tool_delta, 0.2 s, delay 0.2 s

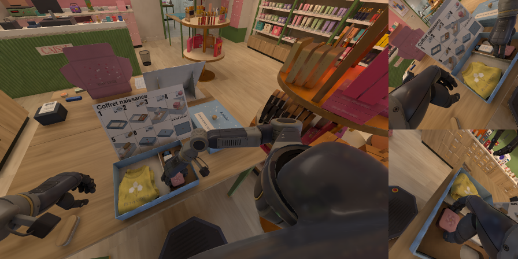R -79 581 219, 0 100 0, -91 0 -41, 57, tips 15 9 124, 24 81 125, 6 79 125, -10 43 56, -22 42 51. L -322 423 107, 0 100 0, 0 0 -100, 15, tips 15 -32 125, 21 -62 125, 4 -62 126, -13 -62 122, -28 -64 109. Base. Head -26 49. Camera 616, 0 75 66, 100 0 0

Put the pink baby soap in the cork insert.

R500500482500500501503t500500500i500502500m500505501r500500500l501499501 L499500500500500500499t500500500i500501501m500500500l500500500 B500500500
